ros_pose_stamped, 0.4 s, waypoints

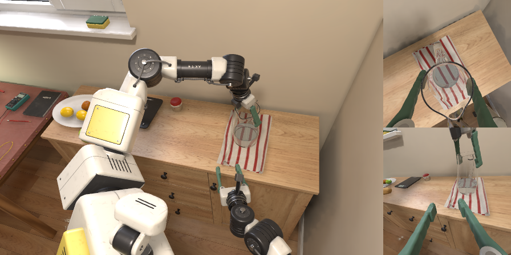R 525 228 132, 36 85 -37, 92 -39 0, 59. L 734 394 171, 27 4 -96, 13 -99 0, 108. Camera 238 -212 1038, 23 60 -77, 87 -47 -11
right_pose: {position: {x: 0.5252, y: 0.2276, z: 0.1322}, orientation: {x: -0.691, y: -0.455, z: -0.468, w: 0.310}}
right_gripper: {position: 0.0593}
left_pose: {position: {x: 0.7341, y: 0.3939, z: 0.1712}, orientation: {x: -0.989, y: -0.063, z: -0.135, w: 0.009}}
left_gripper: {position: 0.1082}

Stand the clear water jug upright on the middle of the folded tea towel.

right_pose: {position: {x: 0.5247, y: 0.2273, z: 0.1326}, orientation: {x: -0.691, y: -0.455, z: -0.468, w: 0.310}}
left_pose: {position: {x: 0.7336, y: 0.3930, z: 0.1692}, orientation: {x: -0.989, y: -0.063, z: -0.135, w: 0.009}}
left_gripper: {position: 0.1240}
